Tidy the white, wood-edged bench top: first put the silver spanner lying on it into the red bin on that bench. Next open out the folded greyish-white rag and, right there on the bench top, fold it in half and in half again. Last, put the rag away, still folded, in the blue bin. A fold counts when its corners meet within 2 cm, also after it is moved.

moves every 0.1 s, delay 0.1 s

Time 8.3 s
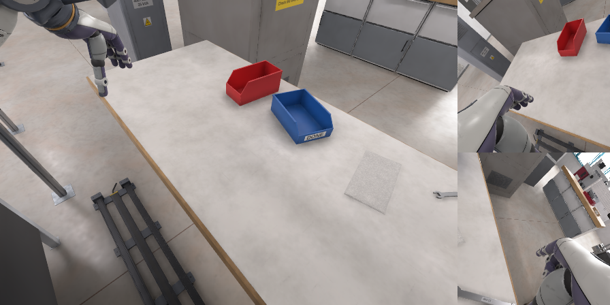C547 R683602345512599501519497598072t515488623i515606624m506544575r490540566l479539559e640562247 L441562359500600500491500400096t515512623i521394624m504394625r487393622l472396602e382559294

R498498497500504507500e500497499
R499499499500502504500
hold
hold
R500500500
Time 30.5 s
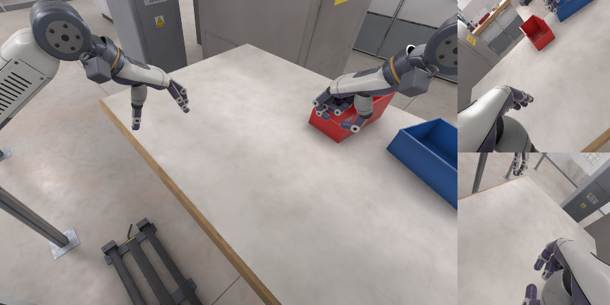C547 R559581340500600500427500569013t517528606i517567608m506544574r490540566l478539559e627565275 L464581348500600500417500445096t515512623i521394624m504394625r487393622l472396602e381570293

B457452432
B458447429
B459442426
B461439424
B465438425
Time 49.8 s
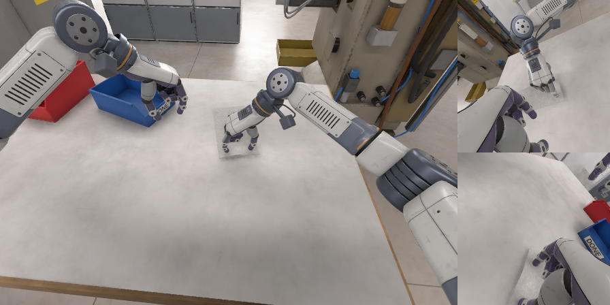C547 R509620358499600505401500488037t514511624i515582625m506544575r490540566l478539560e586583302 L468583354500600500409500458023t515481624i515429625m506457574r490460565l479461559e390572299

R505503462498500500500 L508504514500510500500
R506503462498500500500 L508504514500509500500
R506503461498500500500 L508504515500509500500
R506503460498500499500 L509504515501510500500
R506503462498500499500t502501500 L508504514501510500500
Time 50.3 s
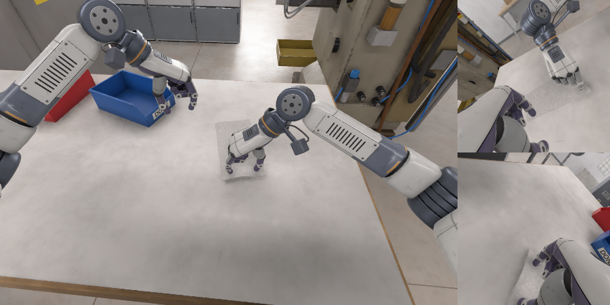C547 R512620339500600503401500488037t515511624i515582625m506544575r490540566l478539560e598587294 L472584362500600500403500474027t515482625i515424625m506457575r490460566l479461559e398572305

R505502466498500500500 L507504512500508500500
R504501473498500500500 L508504510500506500500
R502498483t501500500 L513507507500504500500
R502494491t500505500i500495500 L521512506
R502488497e504491502 L532519505
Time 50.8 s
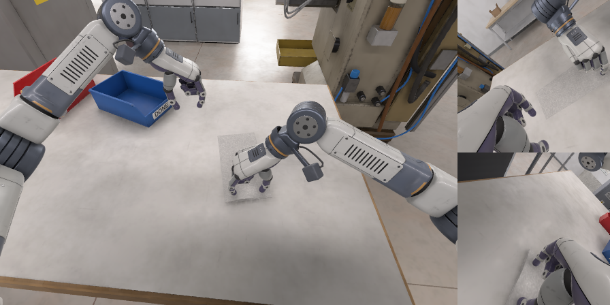C547 R514620324500600501401500488036t516512624i515582625m506544575r490540566l478539560e605589289 L477587367500600500401500488027t515482625i515424625m506457575r490460566l479461559e406572310

R503485500i500495500 L541525505
R506484502t499503500i500496500r500500499 L546528505
R508485503t500512498i501488498m500500497r500500497l501500498 L547529506
R508487503t500503500i501496500m500500499r500500499l501500500 L546527506
R507488503t500498500i500503500m500500501r500500501 L542525505e531506507
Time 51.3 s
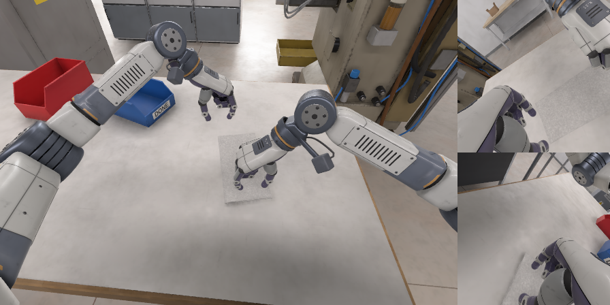C547 R516613323500600501401500488024t515520624i515573625m506544574r490540565l479539559e607584289 L498599370500600499401500488027t515482625i515424625m506457575r490460566l479461559e420577315

R506491502i499506501m500500502l500500501 L533520504e524503505
R504494502m500500501 L521513503
R502497501 L510506501
hold
hold
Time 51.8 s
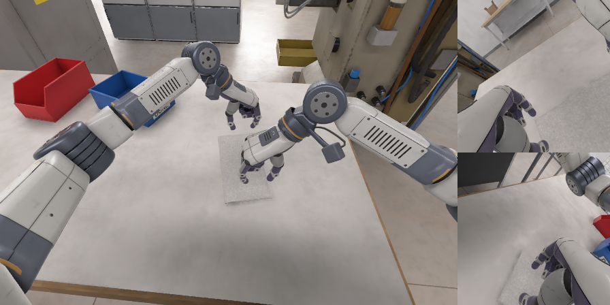C547 R518608324500600501401500488027t515518624i515576625m506544574r490540566l479539560e608582289 L513608372500600500401500488027t515482625i515424625m506457575r490460566l479461559e431579317

hold
R500504500 L500504501500501500500
R500509500500501500500 L501509502
R499515500 L503515504500502500500
R499519500499502500500 L503518505
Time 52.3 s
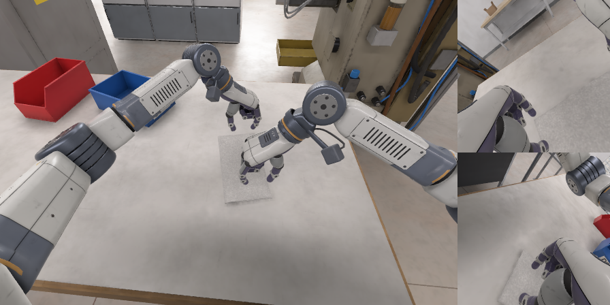C547 R519610324500600500401500489027t515518624i515576625m506544574r490540566l479539560e609583289 L513610372500600500401500489027t515482625i515424625m506457575r490460566l479461559e432580317

R499519501 L503519504
R499516501 L502516503501501500500
R499512500 L501512501
R500509500 L500509500
R501506500 L500505500
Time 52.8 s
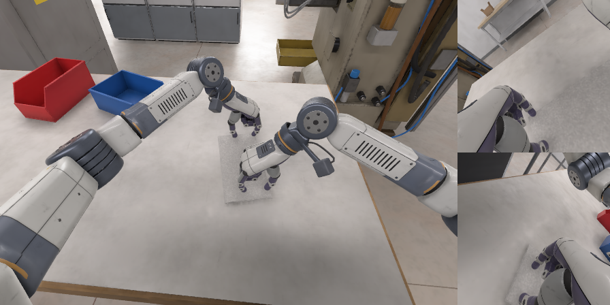C547 R518619324500600500400500490027t515518624i515576625m506544574r490540566l479539560e608587287 L514619374500600500400500491027t515482625i515424625m506457575r490460566l479461559e435583316

R500503500 L500503500
R500501500
hold
hold
R500502500t500500501
Li499500501
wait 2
L500502501
hold
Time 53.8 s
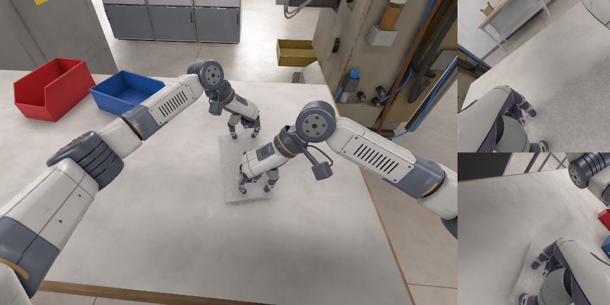C547 R518620325500600500400500490027t515518625i515576625m506544574r490540566l479539560e608588287 L514620374500600501400500491027t515482624i515425626m506457575r490460566l479461559e435584316

hold
Li500499499
R500501501
hold
Rt501500499i501500500
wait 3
Lt499501499
R500502500
Ri499500500 Lt499501500
hold
Rt500500501 Lt500497500i500502500m500500499r500500499
Lt501493499i501507499m500500497r500500498l500500498
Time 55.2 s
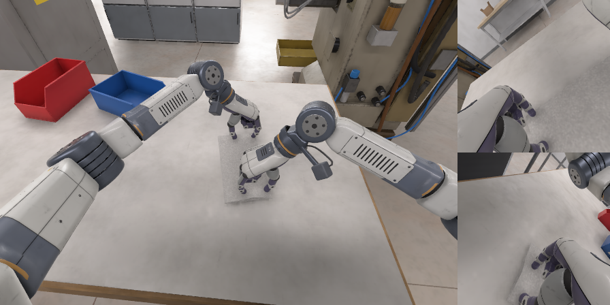C547 R518620325500600500400500490027t515518624i515576625m506544574r490540566l479539560e608588287 L514620374500600501400500491027t515482624i515424625m506457575r490460566l479461559e435584316

Lt501492499i501508499r500500497
Ri500501500 Lm500500497r500500497l500500497
Lt500497500i500502500m500500497r500500497
Lt499499501i499500501m500500497r500500497l500500498
Rt500506500i500496500 Lt500497500i500502500r500499498
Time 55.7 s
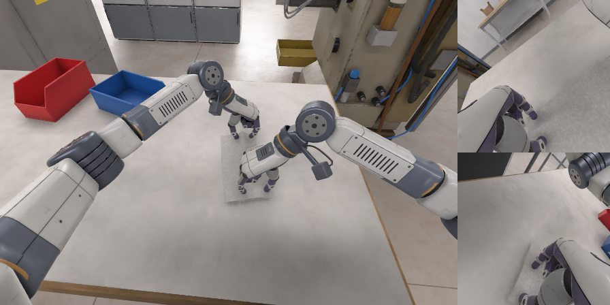C547 R518620325500600500400500490027t515518625i515576625m506544574r490540566l479539560e608588287 L514620374500600501400500491017t516476623i516431624m506457570r490460562l479460556e435584316

Lt500490498i501509498m500499498l500499499
Ri500495500 Lt501481495i502518495m500499498r500499498l500499498
Rt500506500i500495500 Lt501482495i502517495m500500497
Ri500495500 Lt501487497i501512497m500500497r500499497l500499498
R500502500t500506500i500495500 Lt501491498i501507498m500500497l500499498
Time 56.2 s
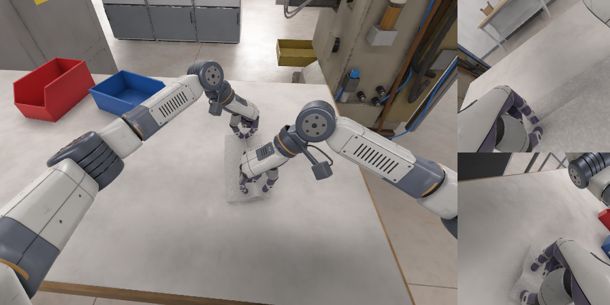C547 R518620325500600500400500490019t515523625i515571625m506544574r490540566l479539560e608588287 L514620374500600501400500491000t516461621i517446621m506456566r490459559l478459554e435584316

Rt500506500i500495500 Li501508498m500499498r499499498l500499498
Rt500507499i500495500 Lt501489497i502510497
Rt500507499i500494500 Lt501488496i502511496m500499499r499499499l500500499
Rt500507500i500494500 Lt501487495i502512495
Ri501493500 Lt501486495i502513495r500499499
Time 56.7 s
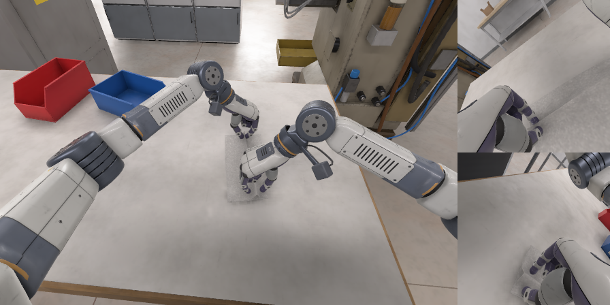C547 R518620325500600500400500490010t515529625i515564626m506544574r490540566l479539560e608588287 L514620374500600501400500491000t516460622i517446623m506455563r490458557l478458551e435584316

Rt501506500i501493500
Rt501508499i501493499
Rt501508499i501493499 Li502514494
Rt501508499i501494499 Lt501485494
Rt500506500i500495500
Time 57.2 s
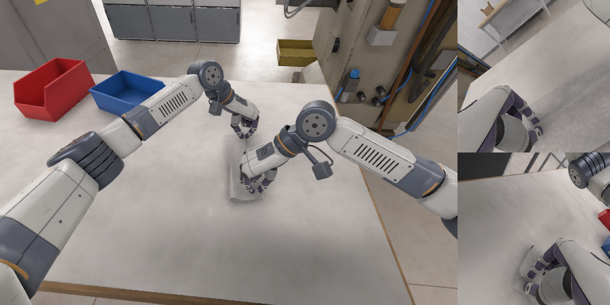C547 R518620325500600500400500490000t515537625i516554625m506544574r490540566l479539560e608588287 L514620374500600501400500491000t516460622i517446623m506455563r490457556l478458551e435584316

Rt500506500i501496500
Rt500501499i501494499
Rt501506498i501495499
Rt501514495i502487495m500500498r500500498l500500499
Rt502523492i503480492m500500497r500500497l500500497
Rt502527489i504476489m500500497l501500497
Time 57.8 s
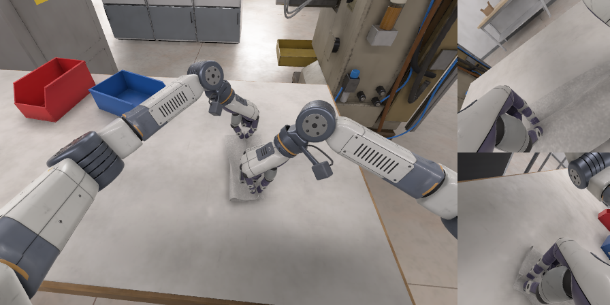C547 R518620325500600500400500490000t515537625i517553626m506544574r490540566l479539559e608588287 L514620374500600501400500491000t516460622i517446623m506455563r490457556l478458551e435584316

Rm500500497r500500497
Rm500500497r500500497l501501497
Rm500500497
Rm500500497r500500497l500500498
Rm500500497r500500497l500500498
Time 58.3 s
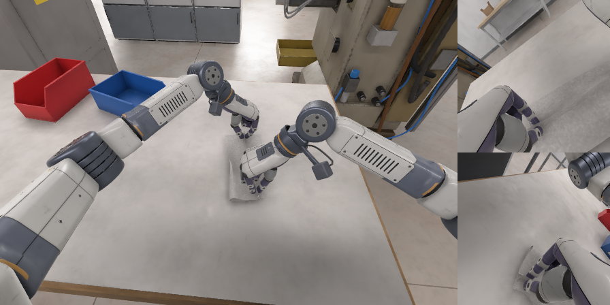C547 R518620325500600500400500490000t515538625i517552626m506544568r491540561l479540555e608588287 L514620374500600501400500491000t516460622i517446623m506455563r490457556l478458551e435584316

R500502500m500500497l500500498 L500500500
R499500500m500500497r499501498l500501498 L499498500
R498497500m500500497 L498495500
R497493500m500501498r500501499l500501499 L497491500
R496488500r500501499l500501499 L496487500
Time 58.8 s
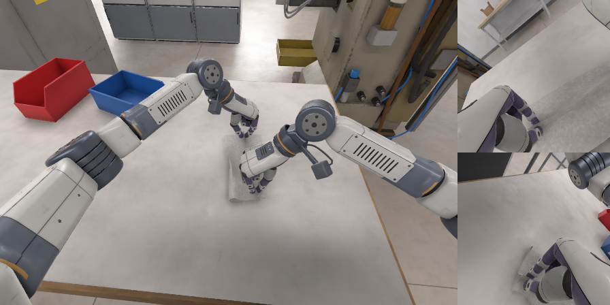C547 R518619324500600500400500490000t515538625i517553626m506544564r490541557l479540552e608588287 L513619374500600501400500491000t516460622i517446623m506455563r490457556l478458551e434584316

R496486499 L496486500
R496487499r500501499l500501499 L496487500
R497491500r500501499 L497491500
R498494500 L498494500
R499497500r499501499
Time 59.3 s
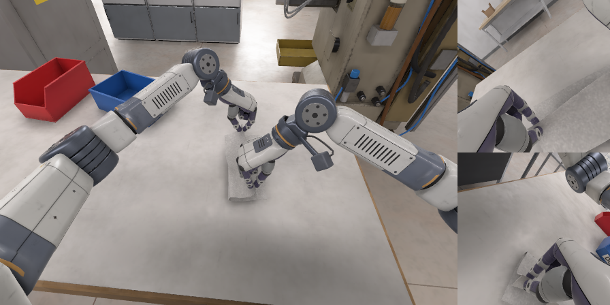C547 R516613324500600500400500490000t515538625i517553626m506545563r490542556l478542551e607585289 L512613374500600501400500491000t516460622i517446623m506455563r490457556l478458551e433581317

L500499500
hold
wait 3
R495495501500501500500 L495495500500501501500
R488489501500502500500 L490489500
R477480501500503500500 L482480501500502500500
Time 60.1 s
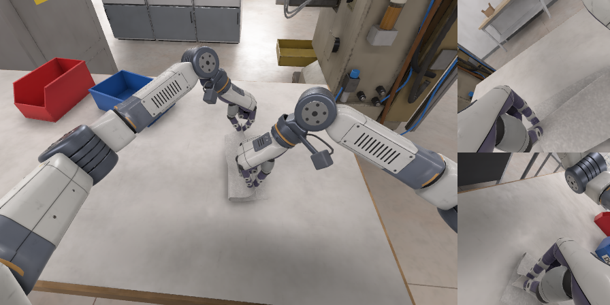C547 R515612324500600500400500491000t515538625i517553626m506545563r490543556l478542551e606585290 L511612374500600501400500492000t516460622i517446623m506455563r490457556l478458551e432581317

R469473501500503500500 L475474501499503499500
R464468502500503500500 L470468502500504499500
R463466502500504500500e470479523 L469466502500504500500e483480501
R463466502500504500500e469476522 L469466502500504500500
R462465502501504500500 L469465501500504500500
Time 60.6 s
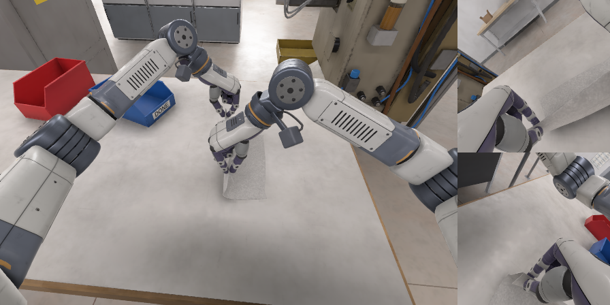C547 R500598325500600499400500496000t515538625i517553626m506545563r490543556l478542551e594578300 L498598374500600501400500497000t516460622i517446623m506455563r490457556l478458551e425574317

R462466502500504500500 L469467501500504500500
R462465502500504501500 L469466502499504501500
R463465502500504501500 L468465502499504501500
R463466502501504500500 L470466501500504500500
R466470502500503500500 L472470501500503500500
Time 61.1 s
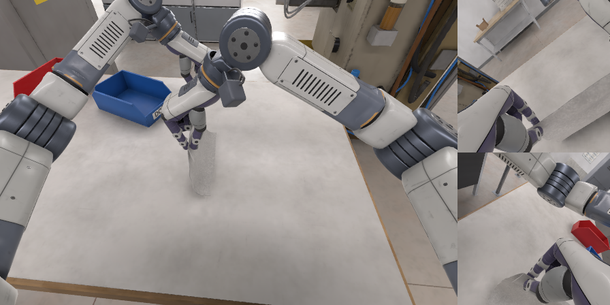C547 R480580327500600499400500504000t515538625i517553626m506545563r490543556l478542551e576565309 L482580375500600500400500504000t516460622i517446623m506455563r490457556l478458551e419564317

R470475501500503500500 L476476501500503500500
R484490500 L488490501
R498505500501502501500 L501505500500502500500
R514520500 L515520499
R524528499 L524528499
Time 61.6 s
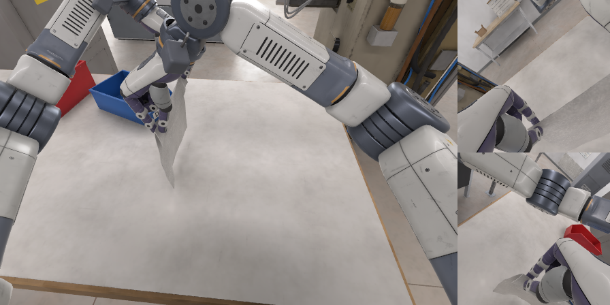C547 R468571327500600500400500508000t515538625i517553626m506545563r490543556l478542551e565558312 L473571376501600501400501509000t516460622i517446623m506455563r490457556l478458551e417559317

R529530498 L530531498
R531530497 L531530497e509515501
R532530497 L532530496e510514501
R533530497e534518487 L532530497
R533530498 L533530497
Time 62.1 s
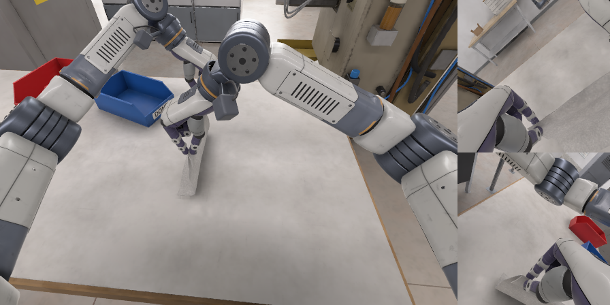C547 R483586326499600500400499509000t515538625i517552626m506545563r490543556l478542551e580570308 L487586374500600500400500509000t516460622i517446623m506455563r490457556l478458551e422567318

R533531498499500499500 L533531498
R532531497 L532531497
R532530497 L531530497
R531528497 L531528497
R531527497 L531527497
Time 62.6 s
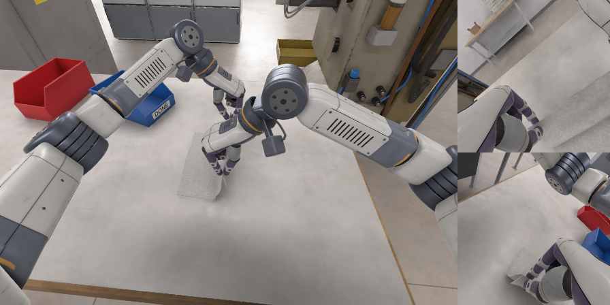C547 R499602324500600500400500509000t515538625i517552626m506545563r490543556l478542551e597579298 L504602373500600500400500509000t516460622i517446623m506455563r490457556l478458551e431575318

R528523498 L528524498
R525521499 L525521498
R518519499 L518518499
R511518499 L511518499
R505516499 L505516499
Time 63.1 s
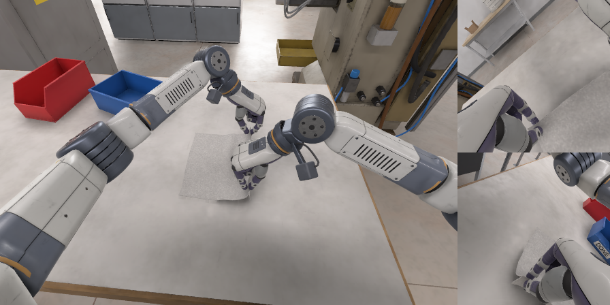C547 R513614323500600499400500509000t515538625i517552626m506545563r490543556l478542551e608585288 L518614372500600500400500509000t516460622i517446623m506455563r490457556l478458551e441580318

R502513500 L501513500
R500508500 L500508500
R500505500 L500505500
hold
hold
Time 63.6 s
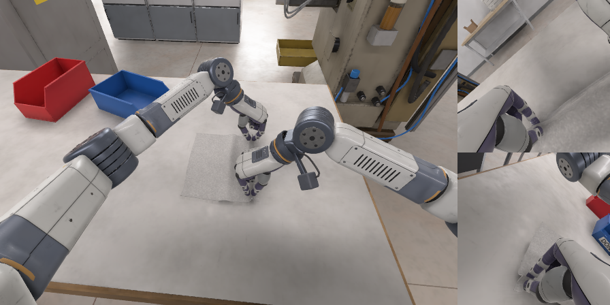C547 R515620323500600500400500509000t515538625i517552626m506545563r490543556l478542551e609587286 L519620371500600500400500509000t516460622i517446623m506455563r490457556l478458551e442583317

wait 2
Rt502522491i503480491r500500501l500500501 Lt501488496i502511496m500500501r500500501
R501502500t500505497i500497498m500499505r500499504l501499504 L501501500t500502500i500499500m500500502r500502503l501502502
R502502499t500486499i498519500m500501507r500498508l501498506 L502501500t500517502i499484502m500501506r500502506l501502506
R503502499t500479500i498524500m500499510r500499505l501498506 L503500500t499522502i498479502m500501506l501502508
R503501499t500477500i499524499l500499502 L503500501t499521502i498478502
R504501500t500482499i499517498r500500502l500500502 L504501501t499514500i499484500m500500502r500500502
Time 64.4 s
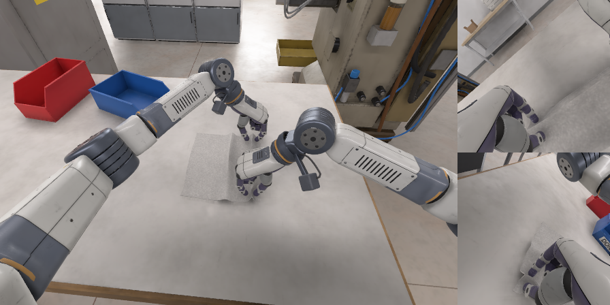C547 R515620323500600500400500509011t515529624i516565626m506545570r490541562l479540556e610588286 L520620371500600501400500509014t516473624i516433625m507456568r490459561l479461557e443583317

R504501500t500488499i499510498 L504501501t500506500i500490500m500500505r500500502
R504501500i500502500r500500502 L504501500t500504500i500493500r500500502
R504501499t500502500i500500501r500499502l501499502 L504501500t500501500i500497500r500500502
R504500499t501515500i501490501m500500499r500499500l501499500 L504501500t500492499i500504500
R504501500t502523498i502483499m500500497r500500497l501500498 L504501501t501482498i501514499m500500498r500500499l500500498
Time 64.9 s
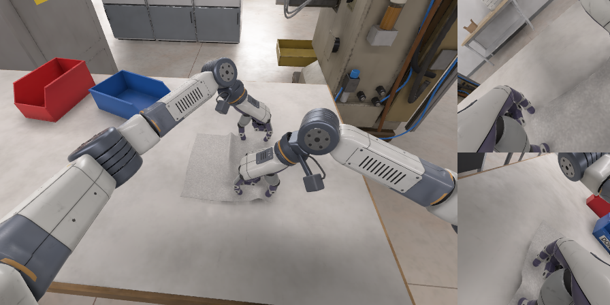C547 R517620322500600500400500509035t514512623i515581625m506543574r490541565l478540559e611587284 L522620371500600500400500509035t515486624i515417625m506456574r490459565l479461560e444582317

R503501500t502525496i502479497 L504501501t502476496i502522497m500500497r500500497
R503501500m500500497r500500497l501500497 L504501501t502480495i502519496m500500497l501500497
R504500499t500506499i500495499m500500497r500500497l501500498 L504500500t501490498i501509498m500500497r500500497
R504500499t499499502i499501501m500500497l500500498 L504499500t499499501i499500501m500500497r500500497l501499497
R503500499t499496503i499504502m500500497r500501497l500500498 L504499500t499504503i499496502m500500497
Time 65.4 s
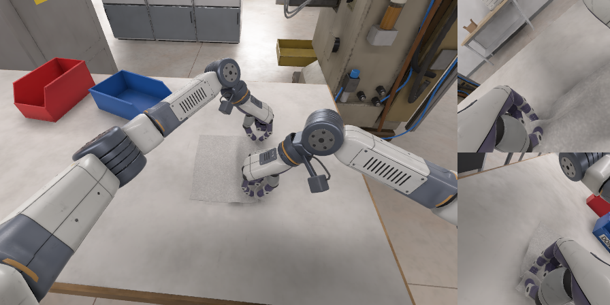C547 R519621322500600499400500509000t516540620i517560622m506543570r490540561l479539556e613587283 L524621371500600500400500509000t517461620i517440622m507456570r490460562l479461557e446582317

R503500499m500500497l500501498 L503500500t499504502i499496502m500500497r500499497l500500498
R504501499m500501498 L503501501m500500497l500499498
R505501499t500498501m500501500r500501501l500501500 L505501501t499502501m500500499r500499500l500499499
R507501500i500501501m500500502r500500502l500500502 L507501500i499498501m500500501r500500502l500500501
R511502500t500498501i500502501m500500503r500500503 L511501499t499502501i499497501m500500503r500500503l500501502e507496501
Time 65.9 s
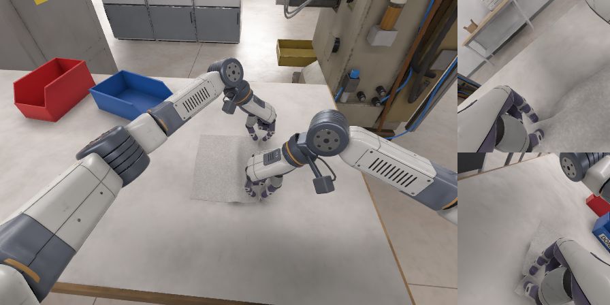C547 R521620322500600500400500509003t515536623i516564624m506544566r490541559l479540553e614587282 L526620372500600500400500509004t516465623i516437624m507456566r490459558l479459553e448582318

R513501499m500500503r500499503l501499503 L513501499m500500503l500501503
R515501498500500500500m500500503 L514500499m500500503r500500502
R515499499i499499500r500500502 L514498499m500500503r500501502
R512493500t500499500m500500502r500500502l500500501e509491495 L512492500r500501502l501500501
R508487500l500500501 L506486500l501500501
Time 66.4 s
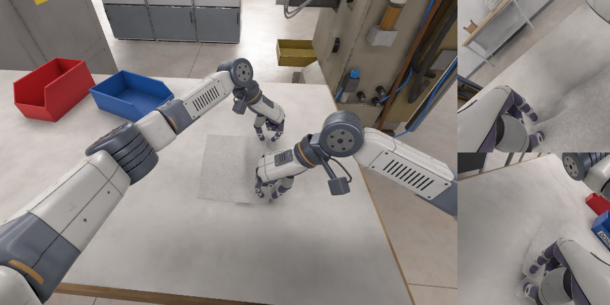C547 R527620321500600500400500509005t515534624i516566625m507544570r490541563l479539557e618586277 L532620371500600500400500509008t515467624i515434625m507456570r490459562l478461556e453580318

R501480500t500491500i500503500m500500502r500500502l500500502 L495480500t500515500i500491500m499500503r500500502l500501502
R495476501t500484500i500510500m500500502r500500502 L481476500r500500502l500500502
R487472503i500510500m500500502 L466473502r500500502l500500502
R482472504m500500502l500500501 L455472503499499500500m500500501
R480472503 L451472503i500499500e461490501
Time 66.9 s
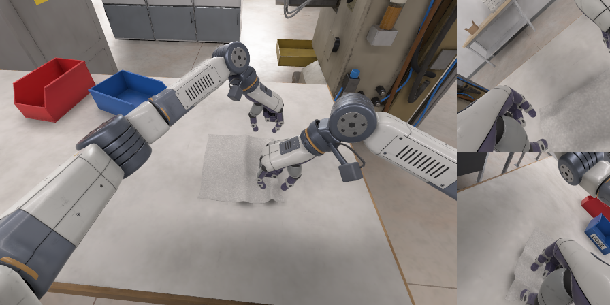C547 R527610322500600500400500509023t515521624i515574625m507544573r490541565l479539559e618581280 L526609371500600501400500509025t515481624i515425625m506456574r490460565l479461559e448576319

R481474503 L454474501
R486479502 L464479501
R491486501 L476486501
R496494501 L489494501
L498498500500500501500
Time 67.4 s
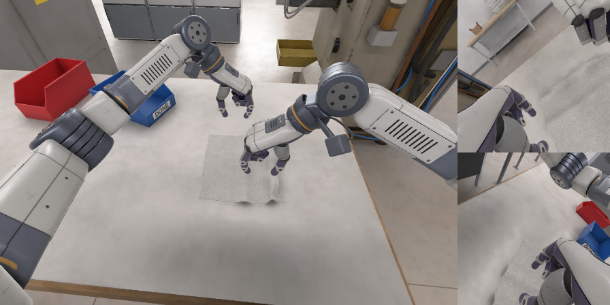C547 R519598323500600500400500509027t515518624i515576625m507544574r490541566l478539560e612576289 L506598372501600500400501508027t515482624i515424625m506456574r490460566l479461560e432573319

hold
L500500500
hold
hold
hold
